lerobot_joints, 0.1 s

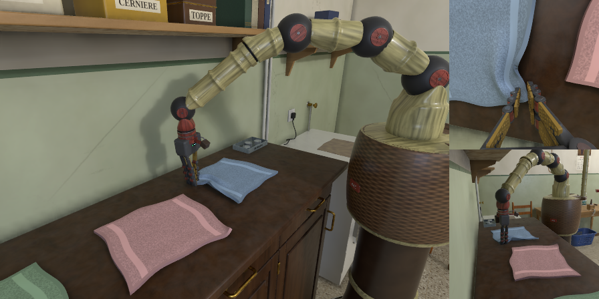R joints 6 59 17 53 -8 55 37, 779 -108 22, -8 -11 -99, 61 78 -13, 16. Torso joints 466. Camera 736 820 493, -7 -93 -36, -100 8 -1
{"j1.pos": 5.8, "j2.pos": 58.7, "j3.pos": 17.3, "j4.pos": 52.6, "j5.pos": -8.2, "j6.pos": 55.1, "j7.pos": 37.0, "grip.pos": 12, "t1.pos": 466.5}

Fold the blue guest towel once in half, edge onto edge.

{"j1.pos": 5.4, "j2.pos": 59.6, "j3.pos": 17.0, "j4.pos": 52.0, "j5.pos": -9.7, "j6.pos": 56.2, "j7.pos": 38.2, "grip.pos": 7, "t1.pos": 466.3}
